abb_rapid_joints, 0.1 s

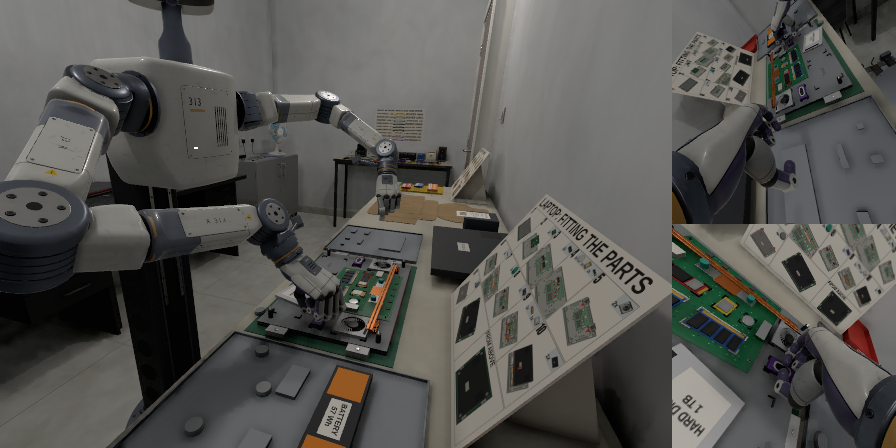R joints 52 47 -84 118 18 -73 80, 483 -147 6, 2 0 -100, 100 2 2, 0, tips 17 37 106, 18 57 108, 7 43 75, -10 40 67, -21 39 60. L joints 106 67 -132 96 -46 44 106, 494 323 91, 0 0 -100, -27 96 0, 34, tips 15 -13 109, 15 -80 110, 6 -44 75, -10 -40 66, -21 -39 60. Torso joints 715. Base. Camera 693 -665 380, -32 90 -30, 94 34 3
T_ROB_R: MoveAbsJ [51.5,47.0,-84.5,118.5,18.1,-72.8,79.8], vmax, fine, tool0;
T_ROB_R: g_MoveTo 0.0;
T_ROB_R: Set_thumb [17.3,36.7,106.3];
T_ROB_R: Set_index [18.5,57.0,107.7];
T_ROB_R: Set_middle [6.6,43.1,74.6];
T_ROB_R: Set_ring [-10.1,40.2,66.5];
T_ROB_R: Set_little [-20.7,39.0,59.6];
T_ROB_L: MoveAbsJ [106.1,67.0,-131.6,95.8,-45.5,44.1,106.4], vmax, fine, tool0;
T_ROB_L: g_MoveTo 33.8;
T_ROB_L: Set_thumb [15.2,-13.2,109.4];
T_ROB_L: Set_index [15.2,-80.2,110.3];
T_ROB_L: Set_middle [5.8,-43.7,74.7];
T_ROB_L: Set_ring [-10.2,-40.0,65.7];
T_ROB_L: Set_little [-21.3,-39.3,59.5];
Set_torso [715.1];
Set_base [0.0,0.0,0.0];

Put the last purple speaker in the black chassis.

T_ROB_R: MoveAbsJ [52.1,47.1,-83.9,120.1,19.1,-74.6,79.7], vmax, fine, tool0;
T_ROB_R: g_MoveTo 8.0;
T_ROB_R: Set_thumb [17.3,29.7,106.8];
T_ROB_R: Set_index [16.5,65.0,108.7];
T_ROB_R: Set_middle [6.6,43.2,74.7];
T_ROB_R: Set_ring [-10.1,40.2,66.9];
T_ROB_R: Set_little [-21.2,39.3,59.0];
T_ROB_L: MoveAbsJ [106.2,67.1,-131.6,95.8,-45.6,44.1,106.4], vmax, fine, tool0;
T_ROB_L: g_MoveTo 33.4;
T_ROB_L: Set_thumb [15.0,-13.3,109.0];
T_ROB_L: Set_index [15.2,-79.9,109.7];
T_ROB_L: Set_middle [5.7,-43.8,74.7];
T_ROB_L: Set_ring [-10.3,-39.9,65.7];
T_ROB_L: Set_little [-21.4,-39.1,60.1];
